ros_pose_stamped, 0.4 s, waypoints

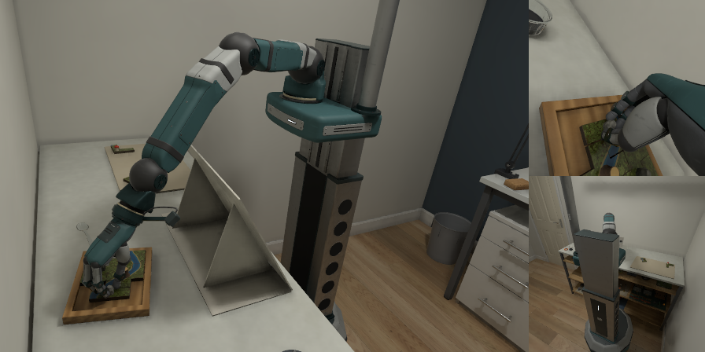R 706 339 37, 1 4 -100, 91 41 3, 9, tips 15 33 124, 22 59 126, 4 55 126. Base. Camera 759 982 584, -47 -78 -42, -87 48 10
pose: {position: {x: 0.7061, y: 0.3387, z: 0.0369}, orientation: {x: -0.542, y: -0.840, z: -0.019, w: 0.005}}
gripper: {position: 0.0094}
thumb: {thumb_x: 0.0147, thumb_y: 0.0328, thumb_z: 0.1241}
index: {index_x: 0.0216, index_y: 0.0595, index_z: 0.1259}
middle: {middle_x: 0.0043, middle_y: 0.0549, middle_z: 0.1255}
base: {forward: 0.0000, left: 0.0000, turn_left: 0.000}

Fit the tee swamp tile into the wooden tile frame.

pose: {position: {x: 0.7063, y: 0.3205, z: 0.0598}, orientation: {x: -0.545, y: -0.838, z: -0.019, w: 0.007}}
gripper: {position: 0.0313}
thumb: {thumb_x: 0.0147, thumb_y: 0.0247, thumb_z: 0.1242}
index: {index_x: 0.0215, index_y: 0.0685, index_z: 0.1252}
middle: {middle_x: 0.0043, middle_y: 0.0687, middle_z: 0.1252}
base: {forward: 0.0001, left: 0.0000, turn_left: 0.000}
